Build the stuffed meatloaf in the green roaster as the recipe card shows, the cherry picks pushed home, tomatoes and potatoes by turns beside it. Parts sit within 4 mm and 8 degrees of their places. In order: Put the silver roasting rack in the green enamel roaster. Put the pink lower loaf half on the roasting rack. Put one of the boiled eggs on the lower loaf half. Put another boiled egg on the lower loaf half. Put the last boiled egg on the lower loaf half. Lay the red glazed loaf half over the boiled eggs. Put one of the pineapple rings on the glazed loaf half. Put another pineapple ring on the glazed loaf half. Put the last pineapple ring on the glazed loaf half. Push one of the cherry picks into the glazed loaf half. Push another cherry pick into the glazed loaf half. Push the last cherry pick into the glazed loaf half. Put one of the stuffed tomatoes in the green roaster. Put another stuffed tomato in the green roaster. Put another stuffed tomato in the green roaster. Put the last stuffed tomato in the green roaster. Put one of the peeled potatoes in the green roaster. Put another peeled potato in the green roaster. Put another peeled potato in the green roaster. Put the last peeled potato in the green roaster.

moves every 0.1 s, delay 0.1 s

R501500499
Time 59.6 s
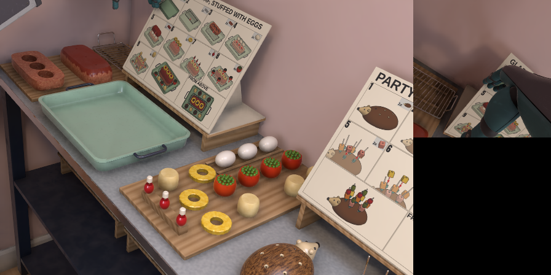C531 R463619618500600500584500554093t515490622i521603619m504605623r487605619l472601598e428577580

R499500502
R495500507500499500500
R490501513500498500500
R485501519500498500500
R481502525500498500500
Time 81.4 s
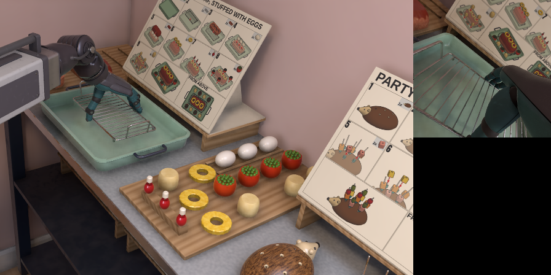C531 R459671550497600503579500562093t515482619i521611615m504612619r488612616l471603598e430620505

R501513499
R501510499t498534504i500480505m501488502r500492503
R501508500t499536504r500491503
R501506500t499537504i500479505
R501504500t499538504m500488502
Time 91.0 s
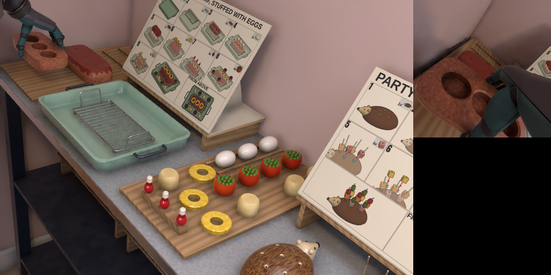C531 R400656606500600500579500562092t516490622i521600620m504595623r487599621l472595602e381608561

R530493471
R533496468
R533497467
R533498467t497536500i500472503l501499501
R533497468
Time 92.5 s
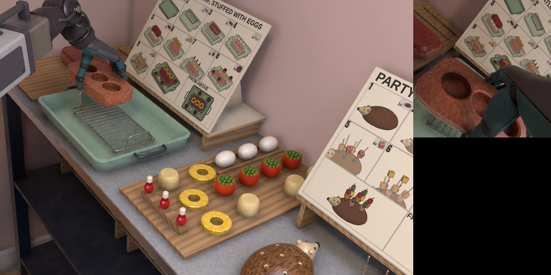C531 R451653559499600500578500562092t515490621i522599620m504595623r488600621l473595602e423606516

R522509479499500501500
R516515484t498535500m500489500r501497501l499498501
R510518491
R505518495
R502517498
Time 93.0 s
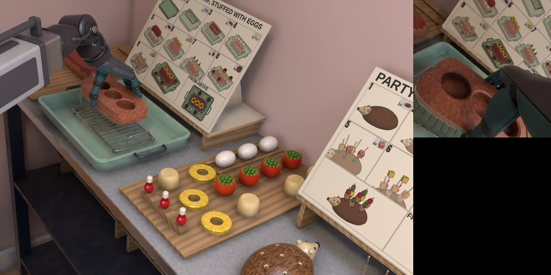C531 R460661551499600499578502562092t515490621i522599620m504594623r488600621l472595602e431612508

R501514498
R500509499
R500505499t499534500i498472503
R500502499
hold
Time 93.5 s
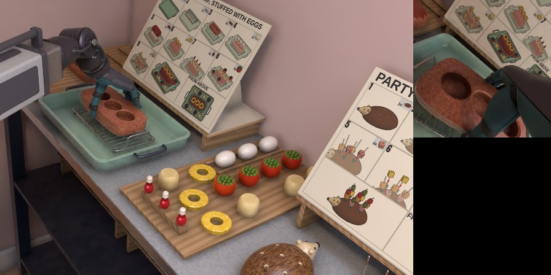C531 R460668550499600499578502562092t515490621i521599620m504594623r488600621l472595602e431618507

R501498500
hold
R501499500
R501501500
R501504500501500499500
R501505501
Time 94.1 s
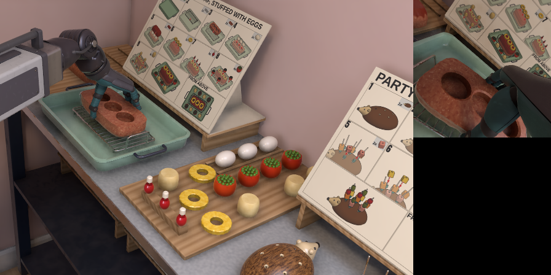C531 R460669550499600499578501562092t516490621i521600620m504594623r488600621l472595602e431618508

R501505500
R501504500
R501503499
R501502500
R501501500
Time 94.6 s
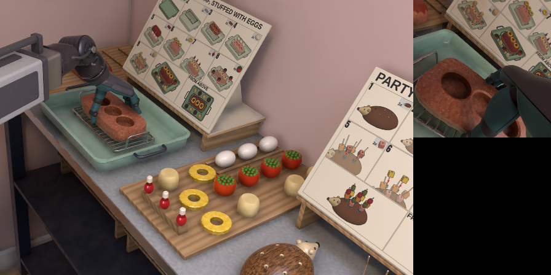C531 R460672551500600500578500562092t516490621i521600620m504594623r488600621l472595602e431621507

Rt499533500r499498501l501499501
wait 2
R501500499t499517502i500486503m500495501r500498500l500499500
Rt499500500i501500500m500501500r501499500l499500500
Rt500499500i500499500r501500500
Rt500500499i500499500r500501500l500501500
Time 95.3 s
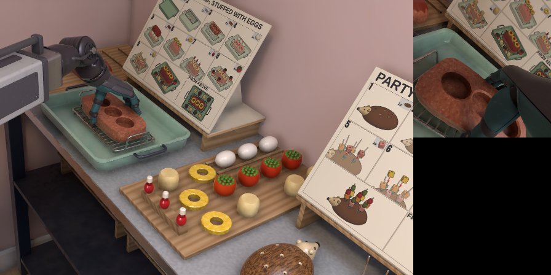C531 R460672551500600500578500562093t516489621i521601620m504595624r487601621l472595602e431622508

Rt500500499i499500500m500501500r500501499
Rt500499499r500503499l500501499
Rt498496498i500504498m500505500r500505497l500504498
Rt504491495i500509495m500512498r500509495l500507496
Rt500490495i500513492m500516494r500511494l500511493
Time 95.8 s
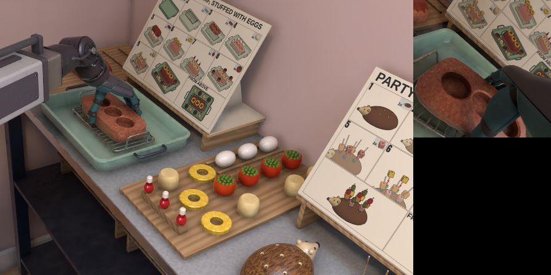C531 R460672551500600500578500562093t516486620i521604619m504598624r488605619l472597601e431622508

Rt499495497i500507495m500513494
Rt497499499i500502498
Rt499502501i500499501r500501499l500504497
Rt500502501
Rt500502501
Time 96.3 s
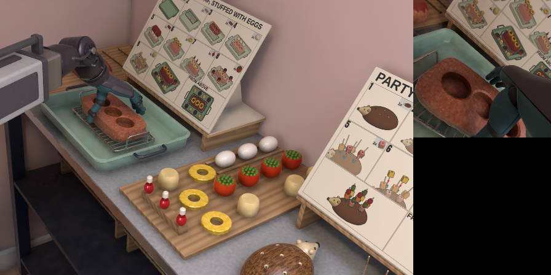C531 R460672551500600500578500562093t515478616i521614613m504615617r488616614l472609593e431622508

hold
hold
R501494500
R500487499
R499481498
R499478498
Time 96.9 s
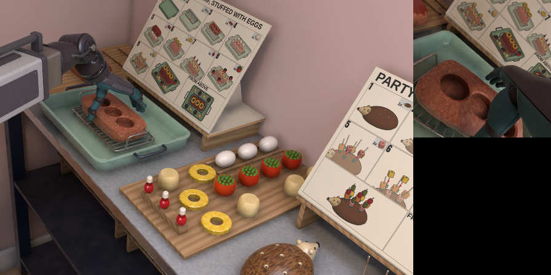C531 R460671551500600500578500562093t515480617i521613613m504615617r488615613l472610592e430620508

R500478499
R500482499
R500490499
hold
hold
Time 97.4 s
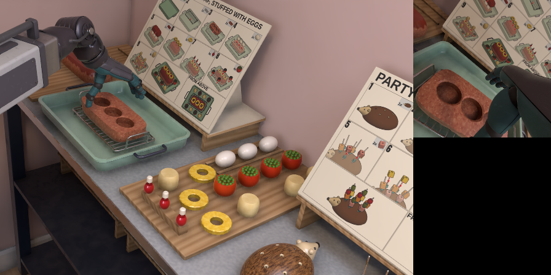C531 R459660550500600500578500562093t515480617i521613613m504615617r488615613l472610592e430612507

hold
hold
R505498497500498500500t500502501i500498501m500498501r500499501l500499501
R508496494500496500500t500505503i500494504m500495504r500496503l500495504
R512494490500493499500t500509504i500491505m500491505r500493505l500492506
R515493487499490499500t501510504i500490505m500490504r500490505l500491506
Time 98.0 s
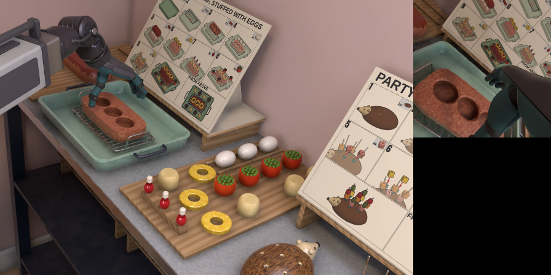C531 R461659549500600500576500565093t514483619i521609616m504612620r488613615l472607594e431611506

R519491483499487499500i500490504m500489502r500489503l500492505
R522489481499485498500t500505501i500490503m500489501r500489501l500492504
R525488479499483498500t500504500i500492502m500490500r500490500l500494503
R526488479499482498500t500505500i500492502m500490500r500490500l500494503
R526489479499482498500t500506500i500492501m500490500r500490500l500499501
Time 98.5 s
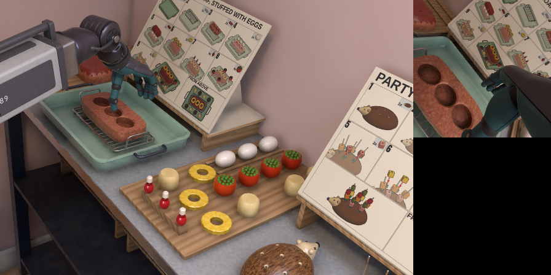C531 R472654539504600498555499583085t515494622i521594622m504594623r488596619l472595602e443608496

R525490479499482498500t500508500i500491501m500489500r500489500l500498501
R526492479498482498500t500509500i500492500m500495500r500495500l500496502
R526494480498483498500t500510500m500496500r500495500l500493503
R526496480499483498500t500511500i500497500l500496501
R526496480500482498500i500494500m500496500l500495501
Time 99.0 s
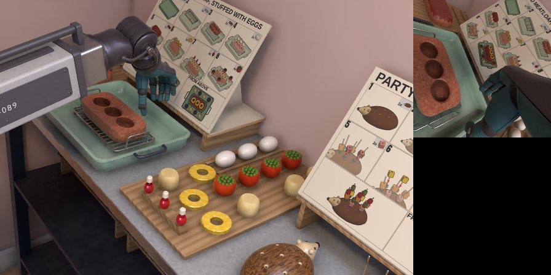C531 R486649529508600498525500597060t515508622i521582623m504583623r488584619l472588605e459603486

R526497481500482498500t500498500i500499500m500499500l500499500
R526499483500482497500t500499500i500501500l500498501
R527501483500482497500t500502500i500502500l500501500
R527501483500483498500t501514498i500493500m500496499l500498501
R527502483500483498500t500502500i500501500m500501500
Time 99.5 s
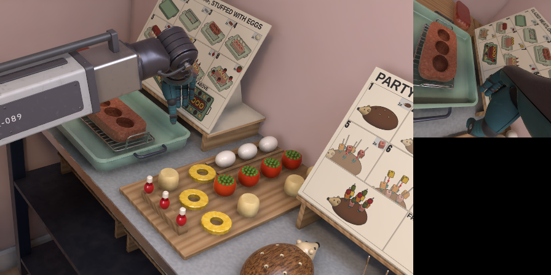C531 R500648520513599503491499600053t515513622i521581623m504581623r488582619l472586605e477603478

R526502484500482497500m500501500
R526502484500482497500
R526502484500483498500
R526504486500483498500
R525506489500483498500
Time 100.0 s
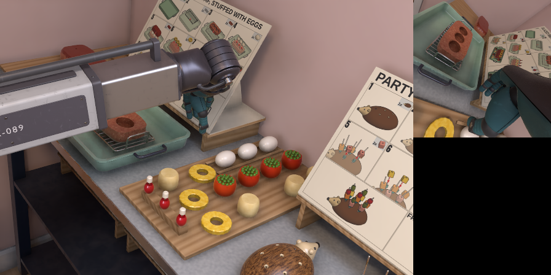C531 R514649512516598508460499591053t515514622i521582623m504581623r488582619l472584606e497603473

R523510492500485498500
R522513496500488498500
R522516500500492499500
R522518503500496500500
R519518505
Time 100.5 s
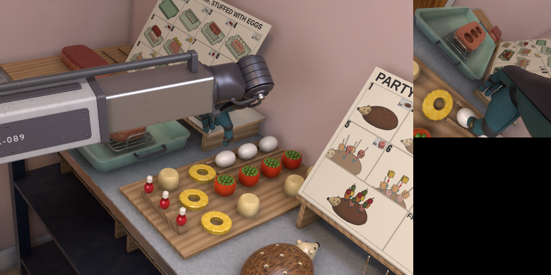C531 R526656511516598513440500580053t515513622i521582623m504581623r488582619l472584606e514608473

R514515506500499500500
R509511505
R506508504
R504503502
hold
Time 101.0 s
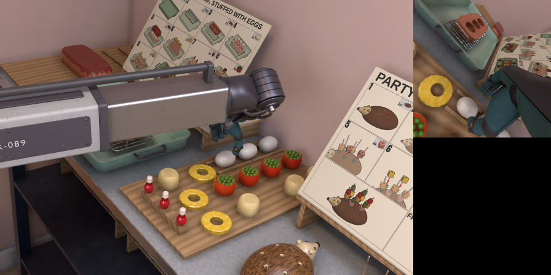C531 R532662513516598513439500579053t515513622i521582623m504581623r488582619l472584606e521614476

hold
hold
R500504500
R500508500
R501511500
R501513500
